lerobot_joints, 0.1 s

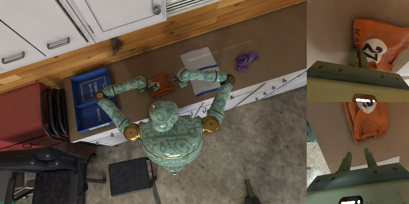R joints 106 36 -74 121 131 -115 16, 440 -90 134, 19 17 -97, 93 29 23, 39. L joints 118 44 -112 119 114 -69 111, 465 127 17, 10 -27 -96, 33 -90 29, 6. Torso joints 252. Base. Camera -69 7 1246, 32 8 -94, -7 -99 -11
{"right_j1.pos": 105.9, "right_j2.pos": 35.6, "right_j3.pos": -73.6, "right_j4.pos": 120.8, "right_j5.pos": 130.9, "right_j6.pos": -115.0, "right_j7.pos": 15.9, "right_grip.pos": 35, "left_j1.pos": 117.7, "left_j2.pos": 43.8, "left_j3.pos": -111.9, "left_j4.pos": 118.5, "left_j5.pos": 113.8, "left_j6.pos": -69.1, "left_j7.pos": 111.1, "left_grip.pos": 6, "t1.pos": 251.5, "forward.pos": 0.0, "left.pos": 0.0, "turn_left.pos": 0.0}

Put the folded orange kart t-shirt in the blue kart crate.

{"right_j1.pos": 105.9, "right_j2.pos": 35.6, "right_j3.pos": -73.6, "right_j4.pos": 120.8, "right_j5.pos": 131.0, "right_j6.pos": -115.0, "right_j7.pos": 15.9, "right_grip.pos": 35, "left_j1.pos": 117.6, "left_j2.pos": 44.1, "left_j3.pos": -111.7, "left_j4.pos": 118.5, "left_j5.pos": 113.9, "left_j6.pos": -69.0, "left_j7.pos": 110.5, "left_grip.pos": 5, "t1.pos": 251.4, "forward.pos": 0.0, "left.pos": 0.0, "turn_left.pos": 0.0}
